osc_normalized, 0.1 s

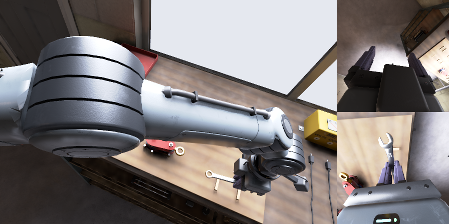R 47 -888 98, 0 0 -100, -95 30 0, 13. L 527 -7 349, 0 0 -100, 0 -100 0, 94. Camera -86 -631 632, 57 -10 -82, -5 -99 9

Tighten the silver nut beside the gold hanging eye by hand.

[0.011, 0.041, 0.015, 0.001, 0.001, 0.076, 0.99, 0.000, 0.000, 0.000, 0.000, 0.000, 0.000, -1.00]
